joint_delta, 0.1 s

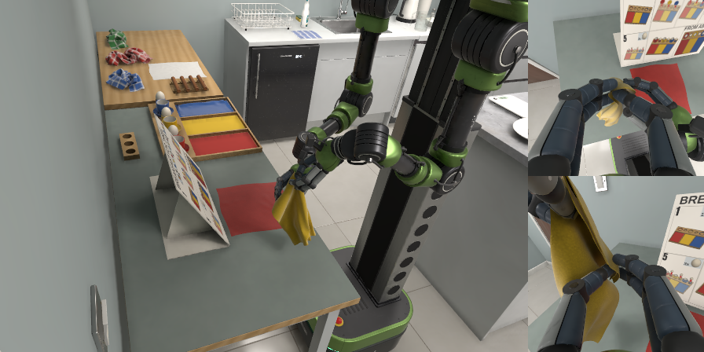R joints -31 -13 101 80 -40 13, 490 102 1006, 85 49 -18, 50 -87 -1, 0, tips 0 -7 146, 12 4 147, -12 6 148. L joints 5 -10 134 52 -99 74, 473 137 1082, 61 -19 -77, -29 -96 0, 0, tips 0 4 141, 12 -6 144, -12 -8 145. Torso joints 726. Base. Camera 887 827 1685, -34 -73 -60, -93 36 8

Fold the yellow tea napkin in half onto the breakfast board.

R525496538435447585501t500528483i500480489m500476486 L502503500505491498500t500486492i500512494m500514493
